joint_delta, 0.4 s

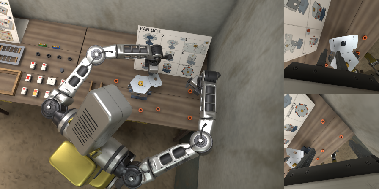R joints 110 31 -112 64 -70 87 35, 561 -233 241, 0 0 -100, -9 -100 0, 110. L joints 101 5 -113 56 -68 82 -7, 548 46 167, -3 3 -100, -80 -60 1, 28. Torso joints 438. Base. Camera 54 -214 1353, 28 17 -95, 61 -79 4

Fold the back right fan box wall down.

R500499500499500500500500 L424333482243526573637500 B500500500
